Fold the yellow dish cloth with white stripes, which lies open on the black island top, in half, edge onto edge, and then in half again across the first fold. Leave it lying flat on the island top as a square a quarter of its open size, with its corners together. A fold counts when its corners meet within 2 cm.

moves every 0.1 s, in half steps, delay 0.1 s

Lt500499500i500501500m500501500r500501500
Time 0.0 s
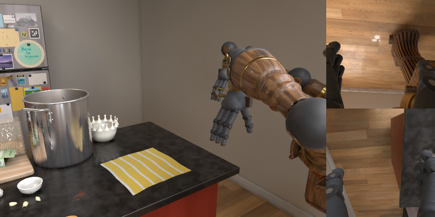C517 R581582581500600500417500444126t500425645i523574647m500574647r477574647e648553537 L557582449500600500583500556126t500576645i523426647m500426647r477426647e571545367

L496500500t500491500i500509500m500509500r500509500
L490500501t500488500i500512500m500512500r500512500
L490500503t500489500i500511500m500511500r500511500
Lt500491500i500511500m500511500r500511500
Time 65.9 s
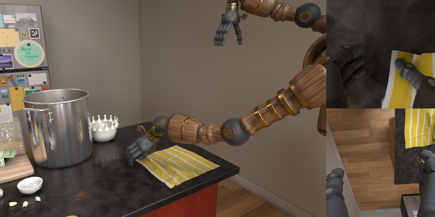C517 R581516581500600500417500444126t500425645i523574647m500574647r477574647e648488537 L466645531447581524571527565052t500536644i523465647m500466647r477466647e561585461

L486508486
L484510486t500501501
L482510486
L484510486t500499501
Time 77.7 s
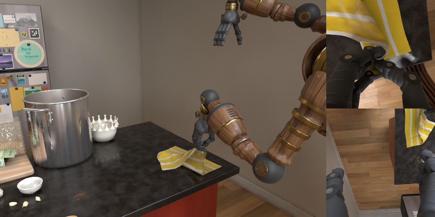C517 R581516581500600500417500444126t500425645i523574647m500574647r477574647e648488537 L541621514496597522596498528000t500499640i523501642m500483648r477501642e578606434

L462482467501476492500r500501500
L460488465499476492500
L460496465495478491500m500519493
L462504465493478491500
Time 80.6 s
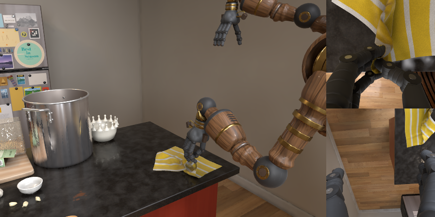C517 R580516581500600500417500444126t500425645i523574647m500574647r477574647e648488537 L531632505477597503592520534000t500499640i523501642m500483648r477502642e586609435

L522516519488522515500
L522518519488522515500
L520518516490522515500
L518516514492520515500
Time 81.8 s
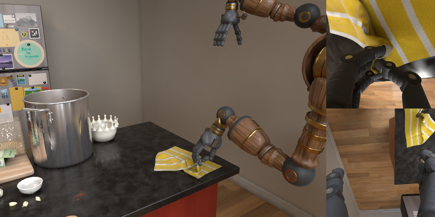C517 R580516581500600500417500444126t500425645i523574647m500574647r477574647e648488537 L539639511456590501590544503000t500498640i523502642m500483648r477502642e611614443

L511506509500502498500
L520514518500504496500
L522514523501506494500
L523514523503506492500
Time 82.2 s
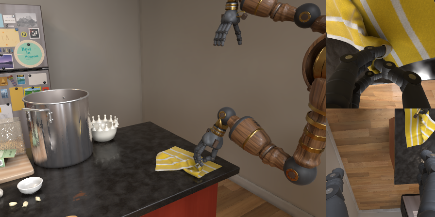C517 R581516581500600500417500444126t500425645i523574647m500574647r477574647e648488537 L542641514459591502591541500000t500498640i523502642m500483648r477502642e613613446

L525512523505506493500
L525510523505506493500
L524508521503504494500
L520506516500504496500
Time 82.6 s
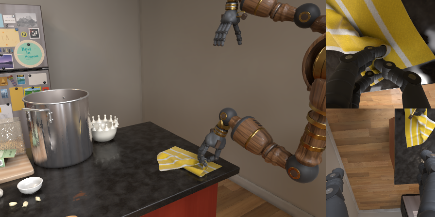C517 R581516581500600500417500444126t500425645i523574647m500574647r477574647e648488537 L547643520464593506593537498000t500498640i523502642m500483648r477502642e616613448

L513502510500502498500
hold
hold
hold
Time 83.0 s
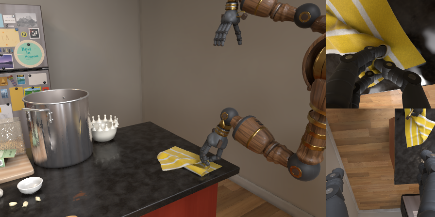C517 R581516581500600500417500444126t500425645i523574647m500574647r477574647e648488537 L549644521465593507593536497000t500498640i523502642m500483648r477502642e618613449

hold
L502500500m500519493
L504500500t500496498i500497501m500516495r500497501
L504500498t500508502i500489503m500508497r500489503
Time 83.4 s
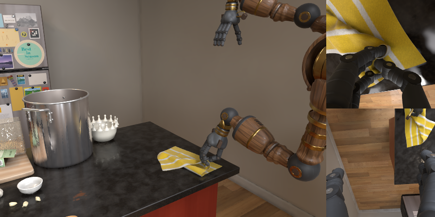C517 R581516581500600500417500444126t500425645i523574647m500574647r477574647e648488537 L549644521465593507593536497000t500499640i523501643m500483648r477501642e618613449

L504500498t500514504i500488504m500506498r500488504
L504502500t500521504i500484503m500498498r500484503
L504500500t500516504i500493502m500501499r500493502
L504500498t500515502i500489501m500492500r500489501
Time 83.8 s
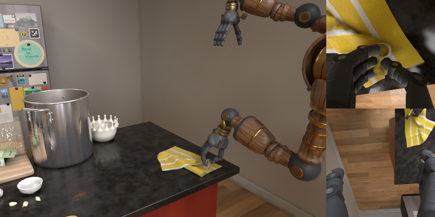C517 R581516581500600500417500444126t500425645i523574647m500574647r477574647e648488537 L550644521465593507593536497012t500515644i523486646m500485647r477486646e619613449

L506500499t500505501i500495500m500496500r500495500
L506500501t500507500i500491500m500491500r500491500
L504500500m500494500
hold
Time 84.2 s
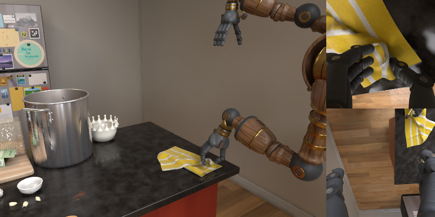C517 R581516581500600500417500444126t500425645i523574647m500574647r477574647e648488537 L551644521465593507593536497028t500523645i523478647m500478647r477478646e620613449

hold
hold
hold
L512496501501500490500
L524492503501502478500
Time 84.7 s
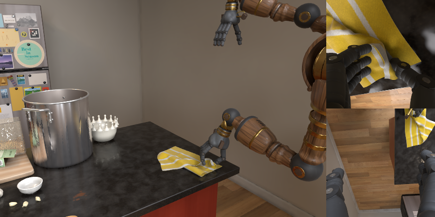C517 R581516581500600500417500444126t500425645i523574647m500574647r477574647e648488537 L552645521466594507594535497031t500525645i523476647m500476647r477476647e619613449

L528494503503502476500
L528498503503500476500
L528500501503500478500
L528500501503502478500
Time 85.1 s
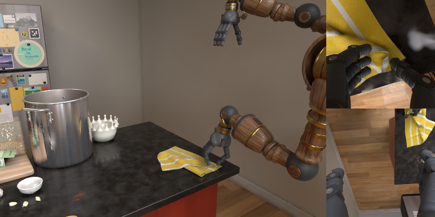C517 R581516581500600500417500444126t500425645i523574647m500574647r477574647e648488537 L558644522483598509598518497031t500525645i523476647m500476647r477476647e615613450

L526502501502502480500
L522502501502500484500
L520504500501500488500
L516502502501500490500
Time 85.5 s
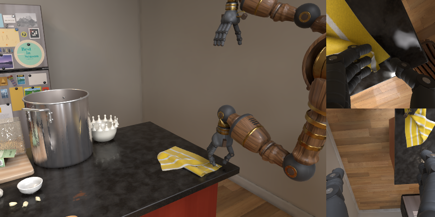C517 R581516581500600500417500444126t500425645i523574647m500574647r477574647e648488537 L564644522496599510600505496031t500525645i523476647m500476647r477476647e613613449

L510502501499500494500
L504500500
hold
hold
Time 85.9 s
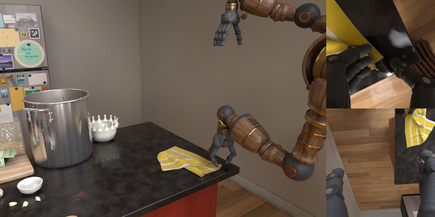C517 R581516581500600500417500444126t500425645i523574647m500574647r477574647e648488537 L566645522499600510600501496031t500525645i523476647m500476647r477476647e613613449

L500482498t500502500i500498500m500498500r500498500
L496466498500498500500t500503500i500497500m500497500r500497500
L474470499500486502500
L450482496499472506500t500503500i500497500m500497500r500497500
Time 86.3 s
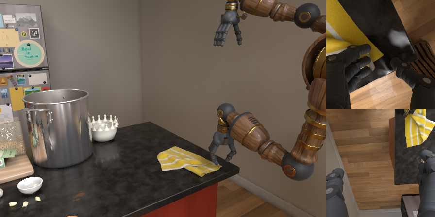C517 R581516581500600500417500444126t500425645i523574647m500574647r477574647e648488537 L565640522499599510600501498035t500527645i523474647m500474647r477474647e610612450

L434486494500466504500
L428488494500466500500t500503500i500498500m500498500r500498500
L422488495500466498500t500502500
L422488495498466498500t500502500i500498500m500498500r500498500
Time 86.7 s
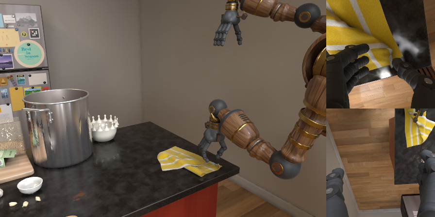C517 R581516581500600500417500444126t500425645i523574647m500574647r477574647e648488537 L550638521495600508597503523040t500530645i523472647m500472647r477472647e595610449

L422490493496468496500
L420494493495468493500t500502500i500498500m500498500r500498500
L418498494493466493500r500498500
L420500495493466495500t500503500i500498500m500498500r500498500
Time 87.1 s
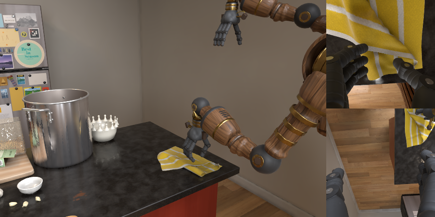C517 R581516581500600500417500444126t500425645i523574647m500574647r477574647e648488537 L532636520497600504588501547044t500532645i523470647m500470647r477470647e579603451

L420504495494466497500t500502500r500498500
L422506495498466498500t500503500i500497500m500497500r500498500
L426508493500466500500t500502500r500498500
L430508492500466500500t500502500r500498500
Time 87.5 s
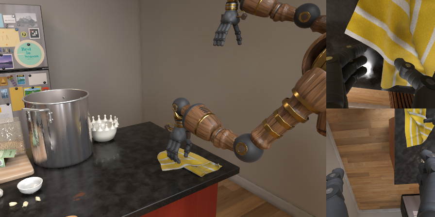C517 R580516581500600500417500444126t500425645i523574647m500574647r477574647e648488537 L514637519500600500573500569048t500534645i523468647m500468647r477468647e568594454

L436508495500468500500t500502500m500498500r500498500
L444508495502470502500i500499500
L466504496502480502500
hold
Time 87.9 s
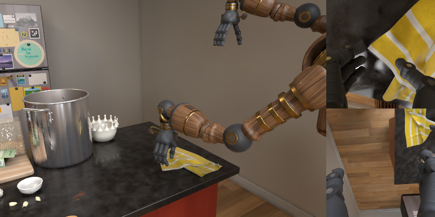C517 R580516581500600500417500444126t500425645i523574647m500574647r477574647e648488537 L501639517501600500555499584052t500535645i523466647m500466647r477466647e561588457

hold
hold
L502500500
hold
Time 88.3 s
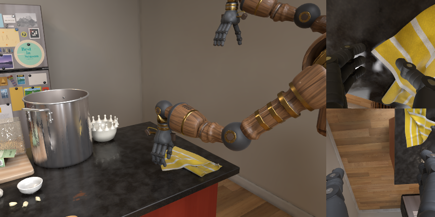C517 R581516581500600500417500444126t500425645i523574647m500574647r477574647e648488537 L501639517500600501554499584052t500536645i523466647m500466647r477466647e561588457

L500512500m500501500
L502536498
L504542498
L502528498
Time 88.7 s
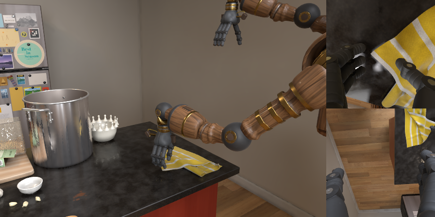C517 R580516581500600500417500444126t500425645i523574647m500574647r477574647e648488537 L501645517500600501554499584052t500536645i523466647m500466647r477466647e562589457

L500514500
L500512500
L500508498
hold
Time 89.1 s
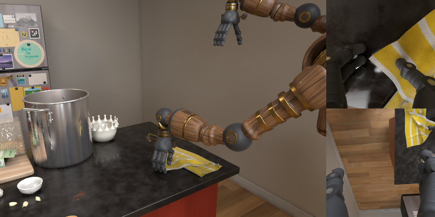C517 R581516581500600500417500444126t500425645i523574647m500574647r477574647e648488537 L501647517500600501554500584051t500536645i523466647m500467647r477466647e563589457

L502506500t500498500i500501500m500501500r500501500
L502506502t500492499i500504500m500504500r500504500
L504506504t500487497i500507499m500507499r500507499
L505506505t500480495i500511498m500511498r500511498
